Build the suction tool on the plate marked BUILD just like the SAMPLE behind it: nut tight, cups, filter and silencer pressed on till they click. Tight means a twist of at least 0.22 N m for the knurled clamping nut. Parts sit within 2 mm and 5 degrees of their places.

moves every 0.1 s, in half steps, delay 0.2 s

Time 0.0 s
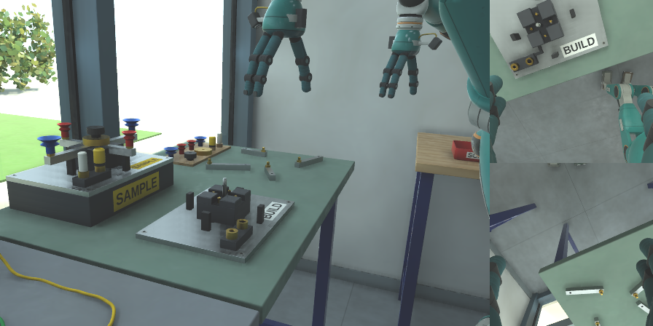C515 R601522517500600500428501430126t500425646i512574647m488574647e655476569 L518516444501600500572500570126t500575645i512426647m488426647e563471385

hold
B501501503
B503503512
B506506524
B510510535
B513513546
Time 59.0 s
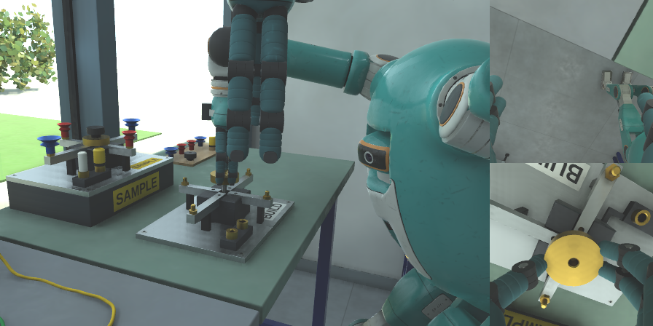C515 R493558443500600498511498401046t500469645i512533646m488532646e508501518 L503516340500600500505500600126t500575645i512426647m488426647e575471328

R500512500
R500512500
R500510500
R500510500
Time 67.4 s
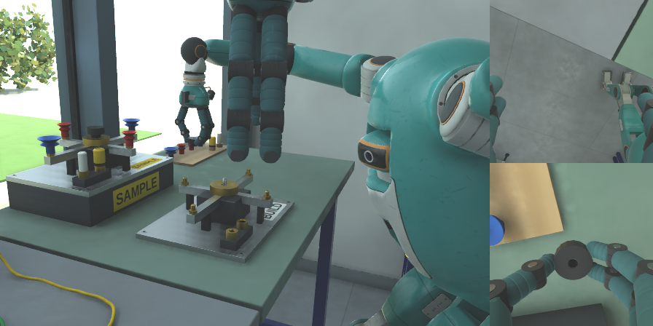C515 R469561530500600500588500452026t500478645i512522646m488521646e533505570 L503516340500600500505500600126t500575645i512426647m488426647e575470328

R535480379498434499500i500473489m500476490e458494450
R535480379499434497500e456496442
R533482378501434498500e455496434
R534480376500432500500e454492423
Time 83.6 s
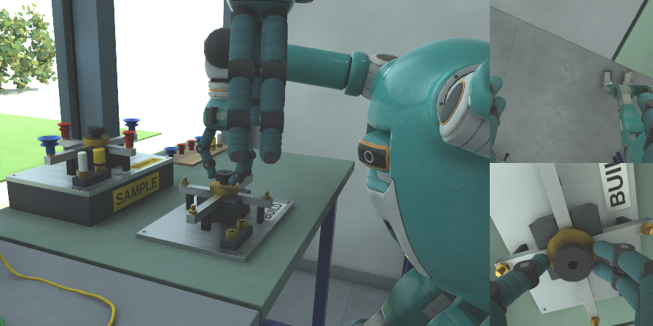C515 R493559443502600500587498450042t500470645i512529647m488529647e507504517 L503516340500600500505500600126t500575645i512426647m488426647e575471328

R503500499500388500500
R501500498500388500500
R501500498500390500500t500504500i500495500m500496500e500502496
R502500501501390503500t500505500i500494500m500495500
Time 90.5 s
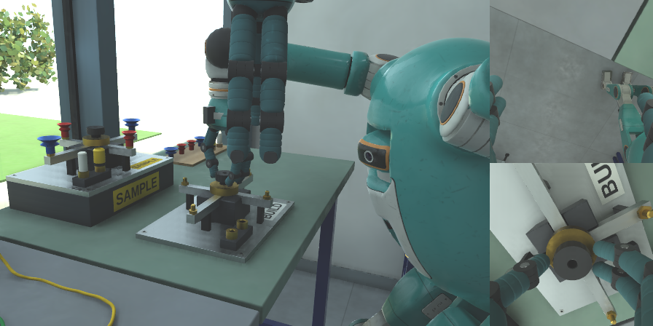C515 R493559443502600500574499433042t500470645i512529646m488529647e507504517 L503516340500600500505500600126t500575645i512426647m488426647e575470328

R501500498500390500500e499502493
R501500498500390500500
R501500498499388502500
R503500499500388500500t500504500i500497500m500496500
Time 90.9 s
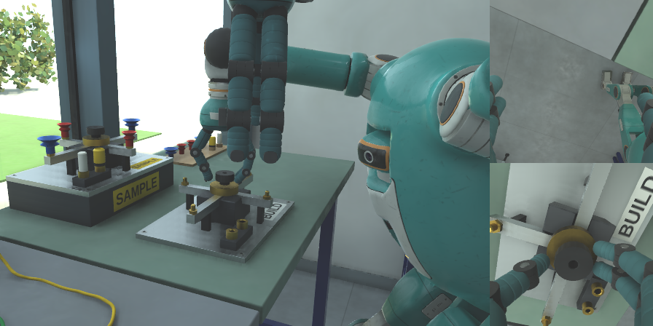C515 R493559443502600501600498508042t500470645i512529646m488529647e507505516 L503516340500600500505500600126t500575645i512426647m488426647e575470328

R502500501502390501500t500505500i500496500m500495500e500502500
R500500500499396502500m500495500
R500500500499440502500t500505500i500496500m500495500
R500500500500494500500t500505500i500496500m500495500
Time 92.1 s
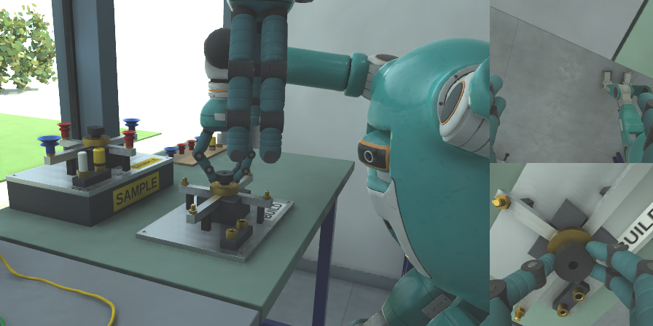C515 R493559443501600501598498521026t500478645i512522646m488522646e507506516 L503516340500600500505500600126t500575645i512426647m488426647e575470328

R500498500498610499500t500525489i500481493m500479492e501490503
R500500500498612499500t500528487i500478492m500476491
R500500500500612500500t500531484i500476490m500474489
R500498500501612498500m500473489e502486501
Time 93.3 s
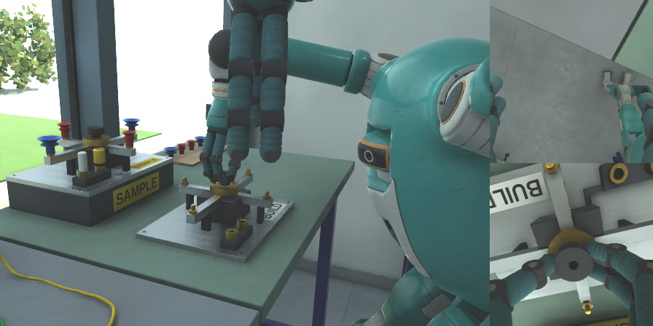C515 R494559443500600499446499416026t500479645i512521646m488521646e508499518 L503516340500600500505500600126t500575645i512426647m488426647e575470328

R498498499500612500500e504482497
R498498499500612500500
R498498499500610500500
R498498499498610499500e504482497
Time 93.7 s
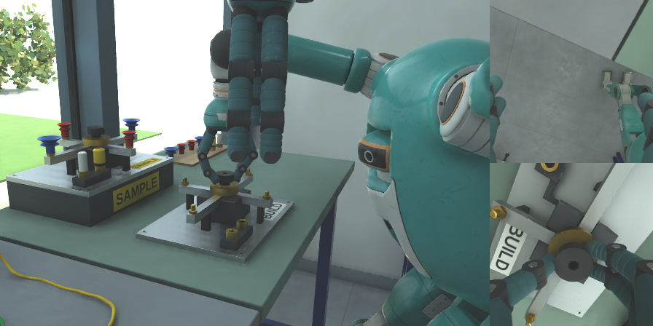C515 R494559443499600500400499493026t500479645i512521646m488521646e508496517 L503516340500600500505500600126t500575645i512426647m488426647e575470328

R498498499498612499500
R498498499500612500500
R498498499501612498500
R500500500500604500500e504484496
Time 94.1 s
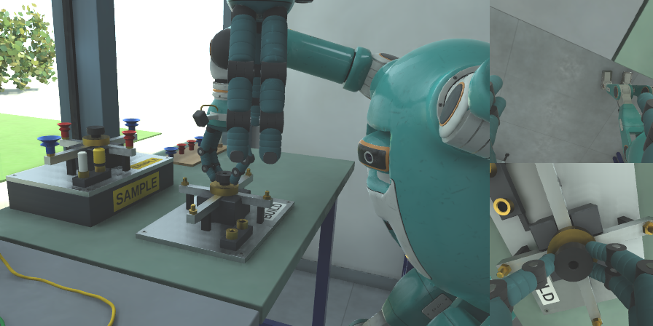C515 R494559442499600500427499568026t500479645i512521646m488521646e509493516 L503516340500600500505500600126t500575645i512426647m488426647e575471328

R500500500500566500500
hold
hold
hold
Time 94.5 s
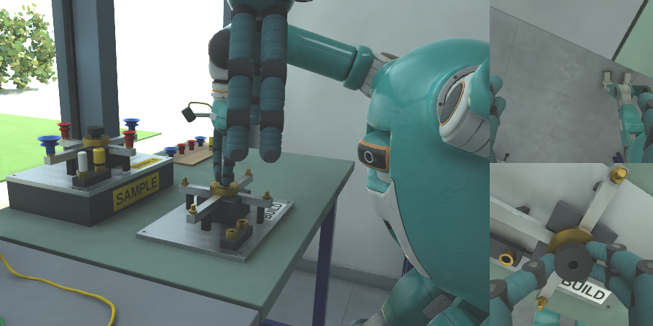C515 R493559442499600502487498599026t500479645i512521646m488521646e510490514 L503516340500600500505500600126t500575645i512426647m488426647e575470328

R502498501500496500500t500524489i500482493m500479492
R502498501500486500500t500508497i500494498m500493498
R502498501500448500500t500499500i500501500m500501500
R502498501499410502500t500498500i500502500m500502500e496512504
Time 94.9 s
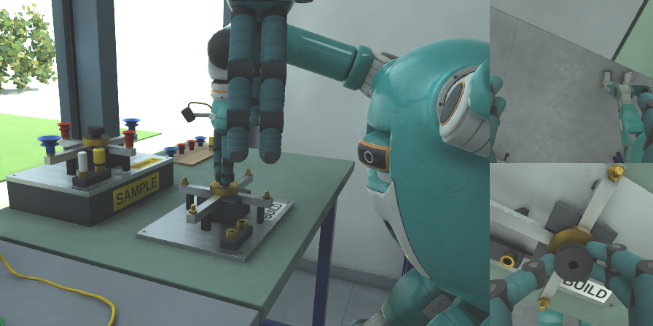C515 R493559442499600502487498599026t500479645i512521646m488521646e510491514 L503516340501600500505500600126t500575645i512426647m488426647e575471328

R502500501499394502500t500497500i500503500m500503500
R501500503500390500500t500496500i500504500m500504500e497514510
R499500502500388500500t500494500i500505500m500506500
R499500502500388500500i500504500e497512505
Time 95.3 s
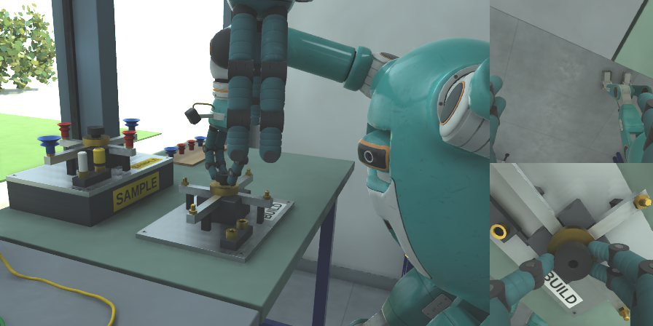C515 R494559442498600501445498584030t500476645i512524646m488523646e509493515 L503516340500600500505500600126t500575645i512426647m488426647e575470328

R499502502500388500500m500503500
R499500502500388500500
R499500502500390500500e498510504
R499500502499390502500
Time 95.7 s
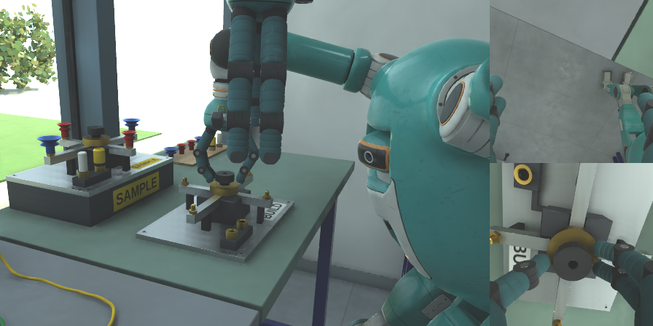C515 R494559443499600500400499506042t500470645i512529646m488529647e508496517 L503516340501600500505500600126t500575645i512426647m488426647e575471328

R499500502499388502500
R499502502500388500500
R498500499502388501500e498510499
R498500499502390501500
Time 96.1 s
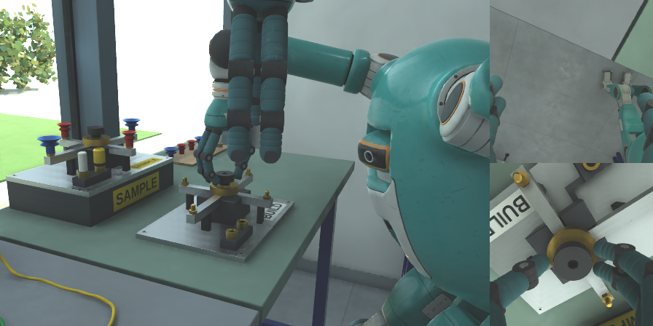C515 R494559443499600498427498431042t500470645i512529646m488529647e508499518 L503516340500600500505500600126t500575645i512426647m488426647e575470328

R498500499500390500500
R498500499500388500500e499506497
R498500499499388502500
R499500497499388502500
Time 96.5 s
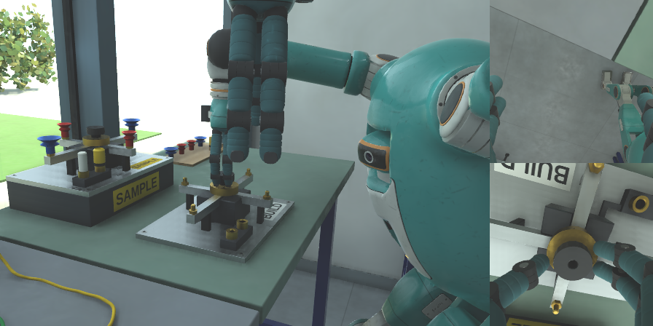C515 R493559443500600499491499400042t500470645i512529646m488529647e507502518 L503516340500600500505500600126t500575645i512426647m488426647e575471328

R499502497500388500500
R498500499502390501500e499504493
R500500500500388500500
R501498498500390500500
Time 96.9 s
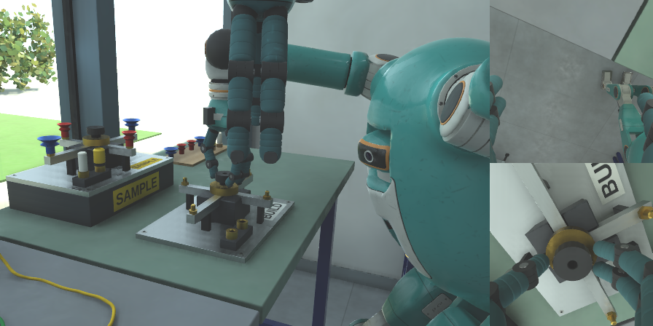C515 R493559443501600499567498426042t500470645i512529646m488529647e507504517 L503516340500600500505500600126t500575645i512426647m488426647e575470328

R501500498499388502500
R501500498499390502500e499504497
R501500498500388500500
R501500498502388501500t500503500i500496500m500496500
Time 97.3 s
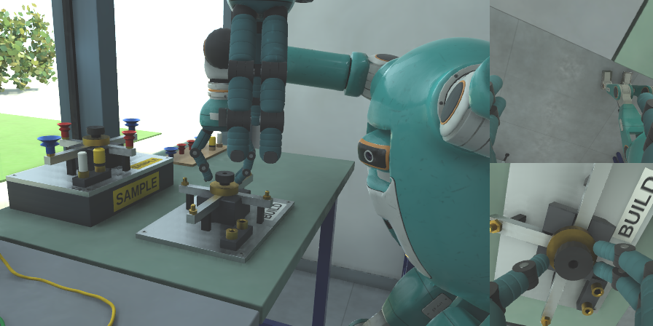C515 R493559442502600500600498498042t500470645i512529646m488529647e507506516 L503516340500600500505500600126t500575645i512426647m488426647e575470328

R502500501499388502500t500504500m500495500e499502497
R502500501499396502500i500496500
R500500500500442500500t500504500i500496500m500495500
R500500500500494500500t500504500i500496500m500495500
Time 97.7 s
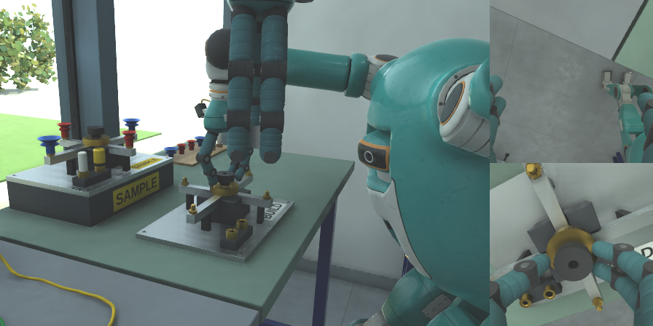C515 R493559442501600501561498579038t500472645i512527646m488527646e507507515 L503516340500600500505500600126t500575645i512426647m488426647e575470328

R500500500500550500500t500504500i500496500m500495500
R498500499500590500500t500504500i500496500m500501500e501494503
R498500499500606500500t500500501i500501500m500499500
R497500501500610500500t500512496i500491497m500490497
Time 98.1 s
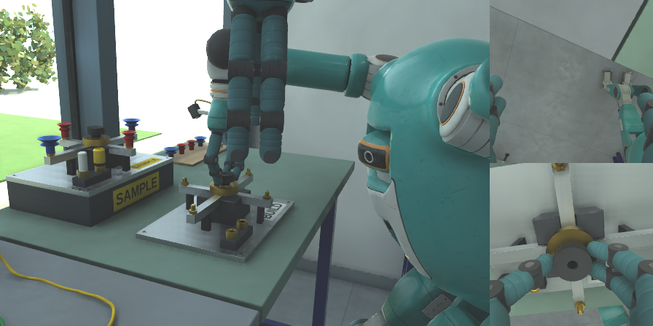C515 R493559442500600501553499585030t500476645i512523646m488523647e507507515 L503516340500600500505500600126t500575645i512426647m488426647e575470328

R499500502501612498500t500523490i500482493m500479492e502492505
R499500502499612497500i500481493
R499500502500610500500t500523490i500481494m500480493
R499498502500610500500t500524489i500480493m500479492e502488505
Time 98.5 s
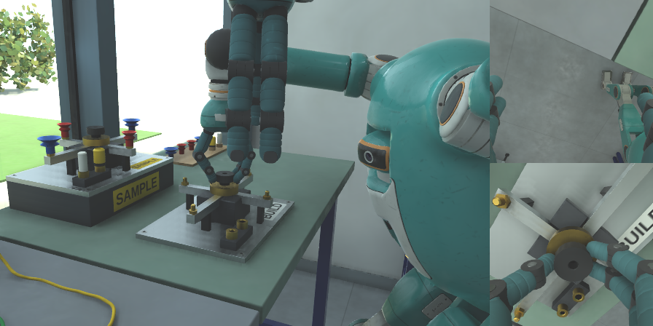C515 R493559442501600501598498521027t500478645i512522646m488522646e507506516 L503516340500600500505500600126t500575645i512426647m488426647e575470328

R500498500500610500500i500479493m500478492
R500498500500612500500t500525488i500479492
R500498500500612500500t500526488m500478491
R500498500500612500500t500529486i500476491m500475490e503488508
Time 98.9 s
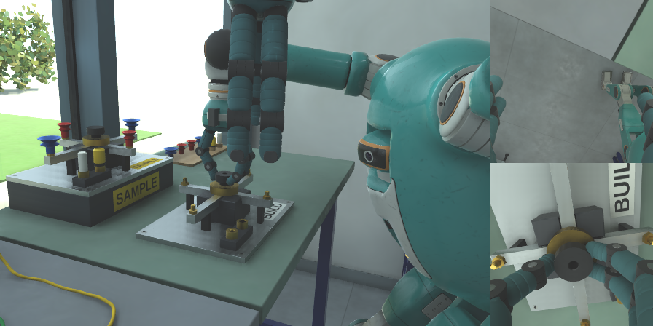C515 R493559443501600500582499443026t500478645i512521646m488521646e507504517 L503516340500600500505500600126t500575645i512426647m488426647e575470328

R500498500500610500500t500530485i500476490
R500498500500610500500
R500498500498612499500e502488501
R500498500498612499500
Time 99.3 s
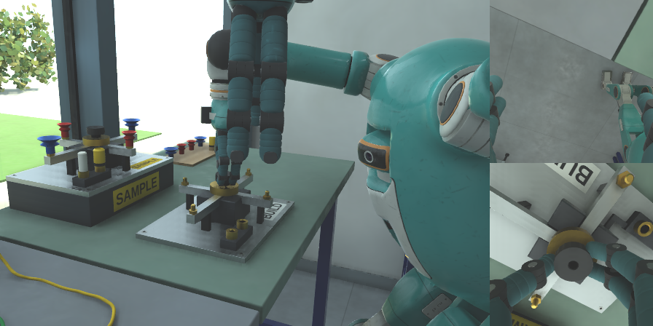C515 R493559443501600499525499403026t500479645i512521646m488521646e507502518 L503516340500600500505500600126t500575645i512426647m488426647e575471328

R500498500500612500500e503482499
R500498500501610498500
R501498498501610498500
R501498498500612500500e504482497
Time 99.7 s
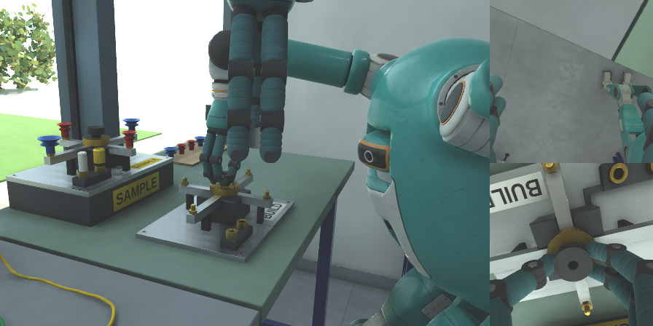C515 R494559443499600498446498416025t500478645i512521646m488521646e508500518 L503516340500600500505500600126t500575645i512426647m488426647e575470328

R501498498500612500500
R500498500500612500500
R498498499500610500500
R499498497500612500500e504482493
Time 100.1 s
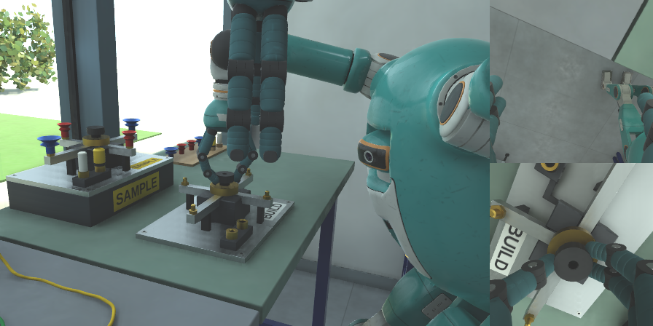C515 R494559443499600500400499492025t500478645i512521646m488521646e508497517 L503516340500600500505500600126t500575645i512426647m488426647e575470328

R499498497500612500500
R498498499498612499500
R498498499498612499500e503484495
R498498499500606500500
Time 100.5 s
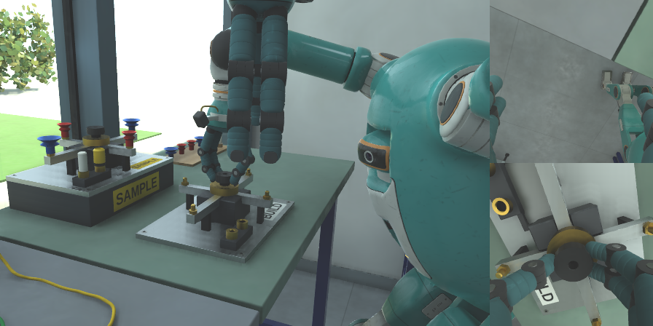C515 R494559442498600501426498567026t500478645i512521646m488521646e509494515 L503516340500600500505500600126t500575645i512426647m488426647e575470328

R500498500500568500500
R504500500i500478491m500472488
hold
R509500500501502498500t500529485i500481492
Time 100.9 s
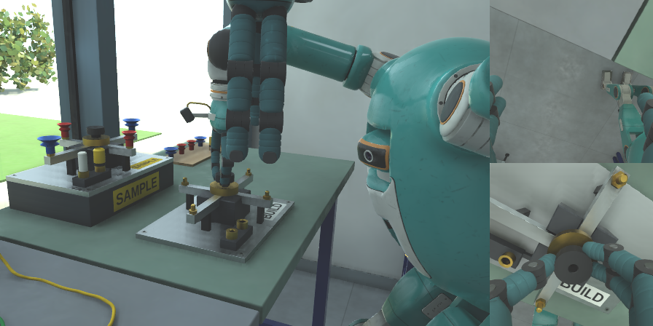C515 R493559442498600501482498598025t500479644i512519645m488523647e509491515 L503516340500600500505500600126t500575645i512426647m488426647e575470328

hold
R502500501500500500500
hold
hold
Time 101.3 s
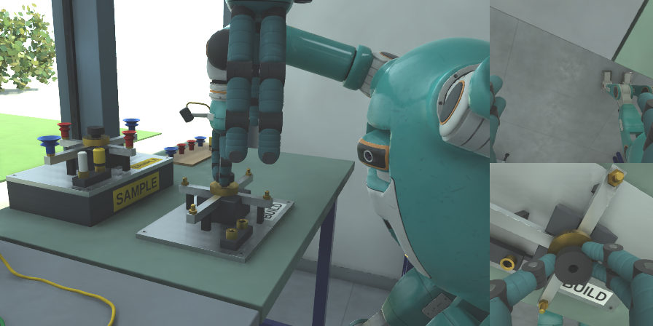C515 R492559442499600501487498599025t500479644i512518645m488523647e509491514 L503516340501600500505500600126t500575645i512426647m488426647e575470328

hold
R500500500500500500500
hold
hold
hold
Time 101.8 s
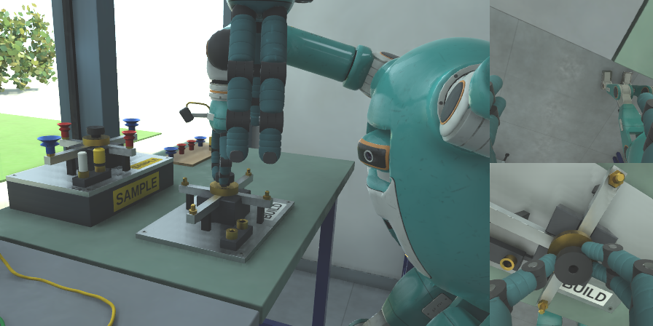C515 R492559442499600501486498599025t500479644i512518645m488523647e509491514 L503516340500600500505500600126t500575645i512426647m488426647e575470328

Rt500528486i500482492m500472488
Rt500514495i500491497m500486496
Rt500499500i500500501m500500501
Rt500498500i500502500m500501500
Rt500497500i500503500m500503500
Rt500498499i500503499m500503499
Rt500498500
Rt500499500i500502500
Ri500501500m500501500
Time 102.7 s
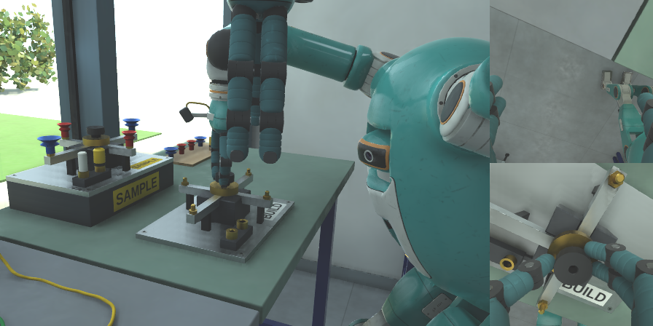C515 R492559442499600501486498599031t500476645i512521646m488526647e509492514 L503516340500600500505500600126t500575645i512426647m488426647e575470328

R502484501t500496500i500506500m500503500
R507462504501502498500t500498501i500504501m500501500
R497454528501500498500t500491501i500511501m500507500
R477466562500496500500t500492501i500509501
R461482595498492499500
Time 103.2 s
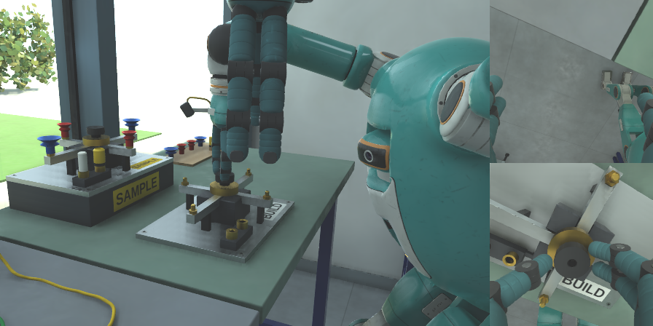C515 R493556443499600502487498599038t500472644i512525646m488529647e510490515 L503516340500600500505500600126t500575645i512426647m488426647e575470328

R455496612498490499500i500504500m500503500e516506591
R452504617500490500500e524504590
R452506617500490500500t500499500
R452506617500490500500
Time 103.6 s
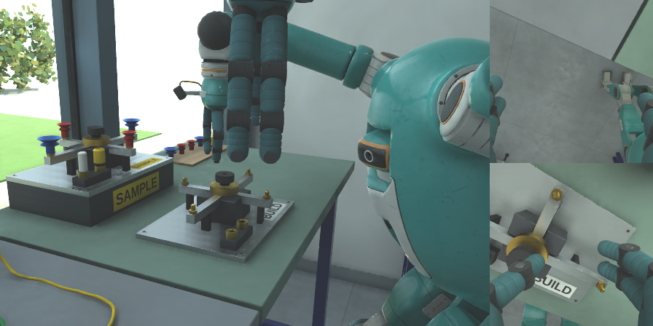C515 R486551461499600501482499598052t500465645i512534647m488534647e513489531 L503516340500600500505500600126t500575645i512426647m488426647e575470328

R453506620500488500500
R454506618500488500500
R452506617502488501500e531506554
R452506617502488501500
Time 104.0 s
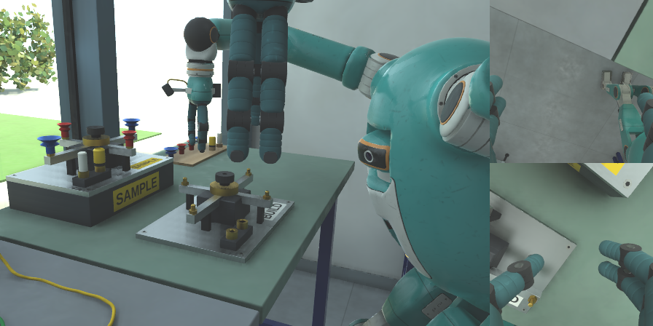C515 R477552483499600500476500597053t500464645i512535647m488535647e519492548 L503516340500600500505500600126t500575645i512426647m488426647e575470328

R452506617500488500500
R451508619500488500500
R452506617500488500500
R452508617502490501500
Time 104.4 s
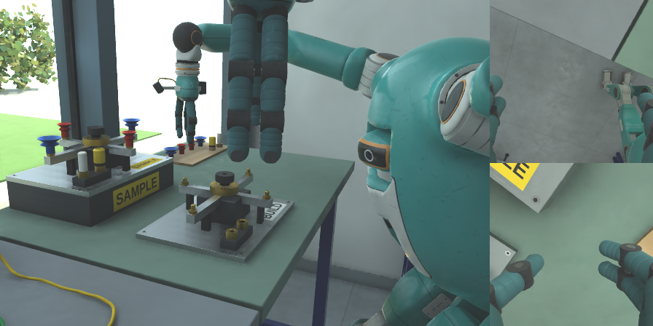C515 R465554511500600500466500594054t500464645i512535647m488535647e524494558 L503516340500600500505500600126t500575645i512426647m488426647e575470328

R453510615502490501500e500512504
R455516607500490500500e494512495
R461524595500492500500
R472534569502494501500
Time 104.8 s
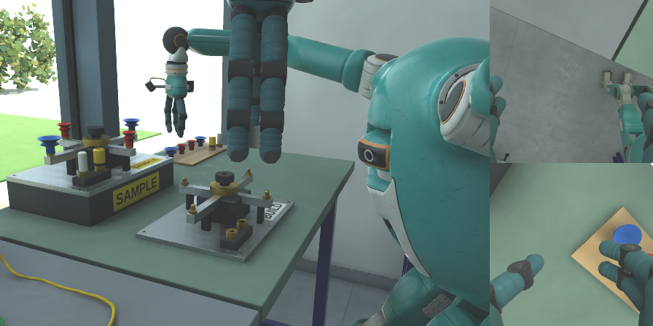C515 R455555537500600500459500591054t500464645i512535647m488535647e526498561 L503516340500600500505500600126t500575645i512426647m488426647e575470328

R483542538501494503500
R492534516
R497516505502500501500
hold
